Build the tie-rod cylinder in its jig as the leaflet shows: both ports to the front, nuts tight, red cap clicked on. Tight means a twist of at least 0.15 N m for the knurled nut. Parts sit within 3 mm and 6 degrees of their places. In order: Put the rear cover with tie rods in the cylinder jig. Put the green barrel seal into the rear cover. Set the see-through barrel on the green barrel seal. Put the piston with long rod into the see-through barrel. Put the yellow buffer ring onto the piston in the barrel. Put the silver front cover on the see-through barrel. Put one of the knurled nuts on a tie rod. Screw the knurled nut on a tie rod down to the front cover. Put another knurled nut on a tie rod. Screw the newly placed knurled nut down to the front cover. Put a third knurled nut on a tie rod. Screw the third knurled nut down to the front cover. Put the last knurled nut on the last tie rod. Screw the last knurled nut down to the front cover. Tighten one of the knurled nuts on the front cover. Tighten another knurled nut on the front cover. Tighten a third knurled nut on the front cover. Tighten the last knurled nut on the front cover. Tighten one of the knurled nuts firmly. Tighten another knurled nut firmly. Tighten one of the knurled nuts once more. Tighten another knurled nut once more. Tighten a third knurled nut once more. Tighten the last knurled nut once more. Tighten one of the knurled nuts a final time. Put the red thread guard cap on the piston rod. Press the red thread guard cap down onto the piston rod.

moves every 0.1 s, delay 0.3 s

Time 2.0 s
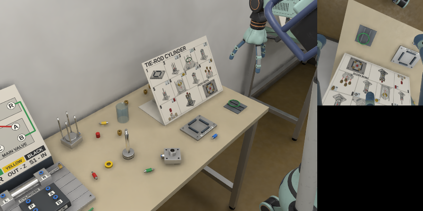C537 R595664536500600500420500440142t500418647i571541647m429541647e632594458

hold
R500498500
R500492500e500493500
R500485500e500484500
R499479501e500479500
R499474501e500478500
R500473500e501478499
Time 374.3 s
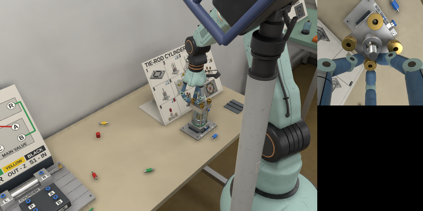C537 R533694506500600500462500407025t500479646i518510645m483511646e561573447

R500500500t500506500i497498501m504498501
Rt500512500i492495501m509495501
Rt500507500i496497500m505497500
Rt500506497i491494495m509495495
Rt500514492i481488487m518490488
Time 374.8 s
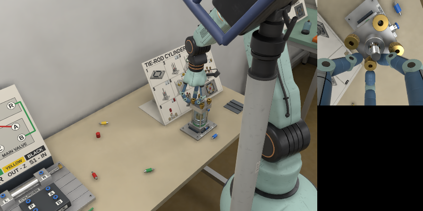C537 R533693506500600500465500406019t500483647i515509647m484509647e561573447

Rt500517490i478487485m521488486
Rm519489487
hold
hold
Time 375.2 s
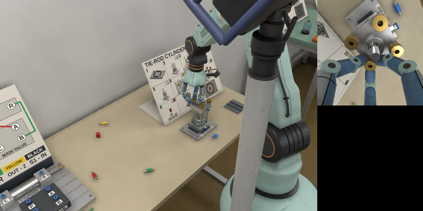C537 R533694506500600500465500406013t500486646i513508646m488507645e561573447

R500500500
R500501500500501500500
R500501500500506500500
R500501500500511500500
R500501500500513500500
R500501500500513500500
R500501500500513500500t500518490i475487483m520486486
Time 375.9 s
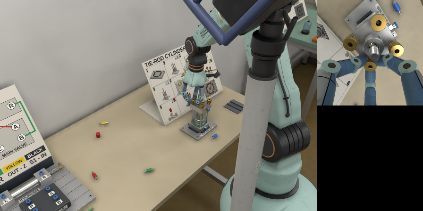C537 R533694506500600500457500410013t500486646i513507646m488508645e561573447

R500501500500514500500t500520487i472486480m522484483
R500501499500514500500t500523486i469486477m523481481
R500501499500513500500
R500501499500509500500i468487477
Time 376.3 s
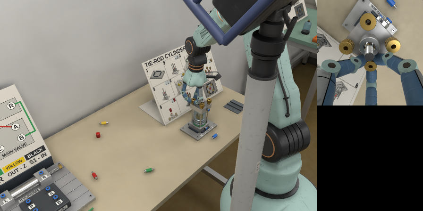C537 R533694506500600500438500422013t500486645i514505646m490509645e561573447

Rt500522486
hold
Ri468488477m522480481
hold
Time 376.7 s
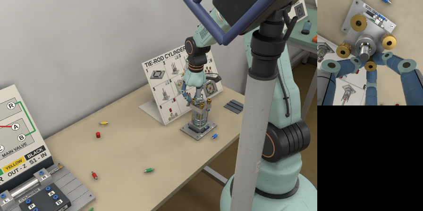C537 R533694506500600500430500428012t500486645i514505646m490509645e561573447

hold
Rt500512494i482493490m512489492
Rt500501500i500499500m501500500
Rt500498500i502501500m499501500
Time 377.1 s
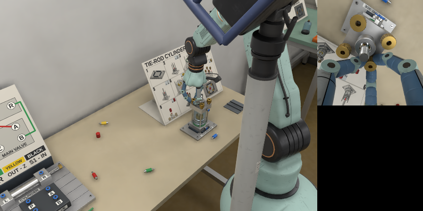C537 R533694506500600500430500428012t500486645i514506646m489508645e561573447

Rt500497500i503502500m497502500
R501501500
hold
hold
hold
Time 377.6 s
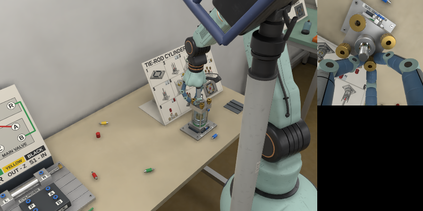C537 R533694506500600500430500428019t500482646i517507646m487510645e561573447

Rt500499500i501502500m498500500
Rt500498501m497500501
Ri500502500m497500501
Rm497500501
Rt500499500i500501501
Rt500497500i502502501m497501501
